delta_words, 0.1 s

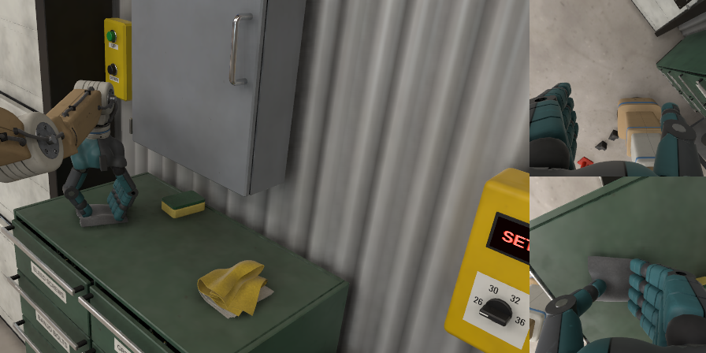R -335 603 1123, 3 100 1, 90 -3 43, 41, tips 0 -35 180, 43 32 183, 14 32 183, -14 32 183, -43 32 183. L -956 647 1090, 0 100 0, 100 0 4, 156, tips 0 97 180, 43 -93 183, 14 -93 183, -14 -93 183, -43 -93 183. Camera 634, 4 40 92, 100 -9 0

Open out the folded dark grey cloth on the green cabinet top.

R down 4 near 1 tipaway 0 open 1t500500500i500501499m500500500r500500500l500500499 L right 0 tipaway 0
